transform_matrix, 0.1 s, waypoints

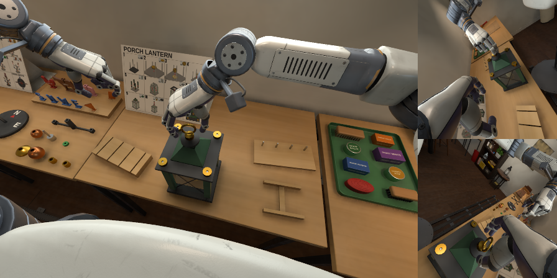R 390 136 1076, 0 0 -100, -35 94 0, 54, tips 15 12 124, 24 81 125, 6 81 125, -10 40 66, -22 39 60. L 427 393 1104, 0 0 -100, -25 97 0, 37, tips 15 -11 113, 15 -82 113, 6 -43 74, -10 -40 66, -22 -39 60. Base. Head 14 55. Camera 121 16 1450, 56 14 -82, 24 -97 0
right matrix: -0.938 -0.347 -0.003 0.390 -0.347 0.938 0.002 0.136 0.002 0.003 -1.000 1.076; gripper: 0.054; thumb: 0.015 0.012 0.124; index: 0.024 0.081 0.125; middle: 0.006 0.081 0.125; ring: -0.010 0.040 0.066; little: -0.022 0.039 0.060
left matrix: -0.969 -0.247 -0.002 0.427 -0.247 0.969 0.002 0.393 0.001 0.003 -1.000 1.104; gripper: 0.037; thumb: 0.015 -0.011 0.113; index: 0.015 -0.082 0.113; middle: 0.006 -0.043 0.074; ring: -0.010 -0.040 0.066; little: -0.022 -0.039 0.060
base: 0.000 0.000 0.000
head: 0.240 0.961

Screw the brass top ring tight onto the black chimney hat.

right matrix: -0.357 -0.934 0.001 0.393 -0.934 0.357 0.005 0.134 -0.005 0.001 -1.000 1.076; little: -0.021 0.039 0.059
left matrix: -0.972 -0.234 0.001 0.426 -0.234 0.972 -0.001 0.394 -0.001 -0.002 -1.000 1.103; thumb: 0.017 -0.011 0.112; middle: 0.006 -0.043 0.073; little: -0.021 -0.039 0.059
base: 0.000 0.000 0.001
head: 0.251 0.958
